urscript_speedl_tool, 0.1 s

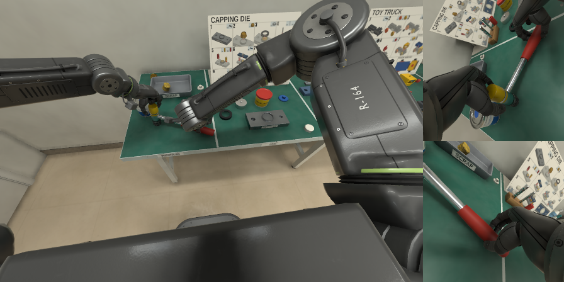R -44 452 359, 0 100 0, 22 0 97, 22, tips 13 21 104, 20 56 105, 5 55 105, -9 36 47, -18 35 42. L -222 384 396, -18 98 5, -63 -8 -77, 27, tips 13 -12 104, 12 -67 105, 5 -37 62, -9 -34 55, -18 -33 50. Base. Camera 480, 0 84 55, 100 0 0

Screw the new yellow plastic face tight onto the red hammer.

speedl(in_tool([0.001, -0.001, 0.007, 0.00, 0.00, 0.00]), a=5) # right
rq_move(233) # right
set_thumb([0.000, 0.000, 0.000]) # right
set_index([0.000, 0.000, 0.000]) # right
set_middle([0.000, 0.000, 0.000]) # right
set_ring([0.000, 0.000, 0.000]) # right
set_little([0.000, 0.000, 0.000]) # right
speedl(in_tool([0.000, -0.001, -0.011, 0.08, -0.05, -1.31]), a=5) # left
rq_move(168) # left
set_thumb([0.000, 0.000, 0.000]) # left
set_index([0.000, 0.000, 0.000]) # left
set_middle([0.000, 0.000, 0.000]) # left
set_ring([0.000, 0.000, 0.000]) # left
set_little([0.000, 0.000, 0.000]) # left
set_base([0.000, 0.000, 0.00])
